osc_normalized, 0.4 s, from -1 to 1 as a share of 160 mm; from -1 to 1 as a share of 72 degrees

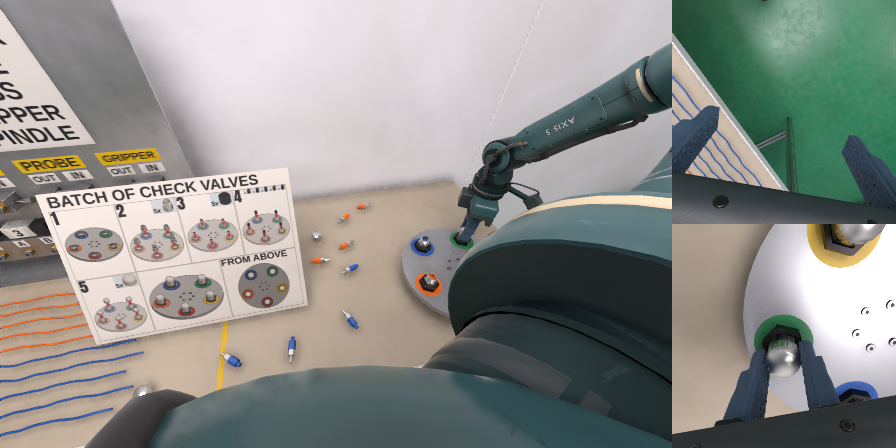R 276 -556 76, 0 1 -100, -56 83 1, 27. L 237 425 265, 0 0 -100, -42 91 0, 110. Base. Head -34 45. Camera 96 -45 531, 59 -40 -70, -56 -83 0

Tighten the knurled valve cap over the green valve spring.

[0.006, 0.003, 0.005, 0.001, 0.000, -0.165, 0.61, 0.000, 0.000, 0.000, 0.000, 0.000, 0.000, -1.00, 0.000, 0.000, 0.000, 0.000, 0.000]
